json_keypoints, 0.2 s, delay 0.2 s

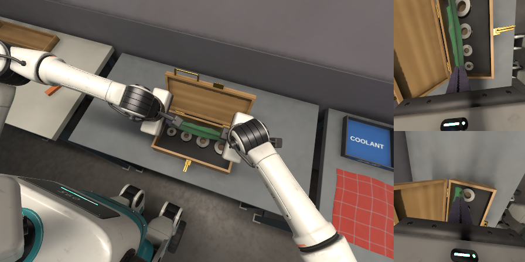R 471 -271 118, 28 14 -95, -95 -6 -29, 3. L 460 -63 118, 29 -5 -96, -96 -6 -29, 3. Base. Camera 241 -258 725, 33 15 -93, 38 -92 -1
{"right": {"points": [437.1, -287.5, 231.8, 481.7, -270.0, 121.2, 459.9, -271.4, 114.6]}, "left": {"points": [424.9, -56.3, 232.2, 449.1, -63.2, 114.3, 470.7, -61.8, 120.9]}, "base": [0.0, 0.0, 0.000]}

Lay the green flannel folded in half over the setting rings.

{"right": {"points": [421.0, -288.4, 216.8, 463.2, -271.8, 105.3, 444.0, -273.0, 99.7]}, "left": {"points": [409.1, -56.7, 216.6, 433.5, -63.4, 98.9, 452.7, -62.2, 104.5]}, "base": [0.1, 0.1, 0.000]}
